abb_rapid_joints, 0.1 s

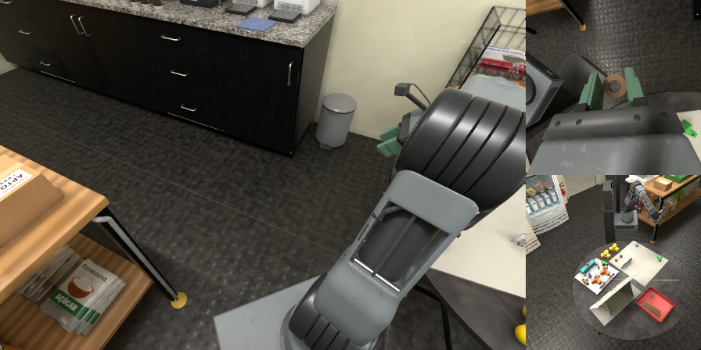R joints 62 17 96 37 82 62, 354 -314 242, 44 44 -78, 71 -70 0, 36. Torso joints 379. Base. Head -20 49. Camera 14 140 665, 62 -23 -75, -34 -94 0
MoveAbsJ [62.0,17.3,96.4,36.9,81.6,61.8], vmax, fine, tool0;
g_MoveTo 36.2;
Set_torso [379.5];
Set_base [0.0,0.0,0.0];
Set_head [-20.2,48.6];

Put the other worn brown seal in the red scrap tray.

MoveAbsJ [62.1,17.3,96.4,37.0,81.7,61.7], vmax, fine, tool0;
g_MoveTo 0.0;
Set_base [56.1,-2.0,-4.4];
